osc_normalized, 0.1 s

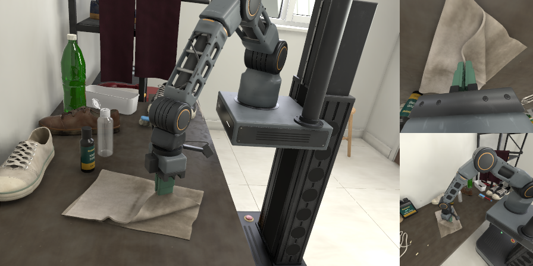R 385 391 53, 0 1 -100, -40 92 1, 3. Camera 427 1039 498, -16 -90 -41, -99 12 12

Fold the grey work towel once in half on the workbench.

[-0.033, 0.083, 0.010, 0.000, 0.000, 0.000, 0.99]
